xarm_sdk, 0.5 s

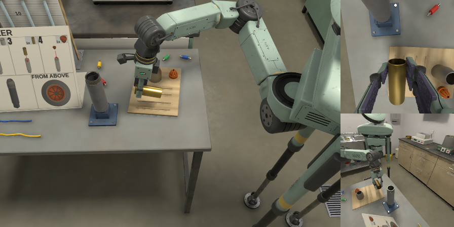R 696 46 114, 17 7 -98, 39 -92 0, 37. Base. Camera 327 598 859, 24 -54 -81, -90 -43 1
arm.set_servo_cartesian([695.7, 45.8, 114.4, 179.8, -10.8, 23.1])
arm.set_gripper_position(261)
base.move(0.0, 0.0, 0.0)

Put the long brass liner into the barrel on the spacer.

arm.set_servo_cartesian([713.2, 65.0, 174.4, 180.6, -32.0, 26.1])
arm.set_gripper_position(188)
base.move(0.0, -0.2, 0.0)
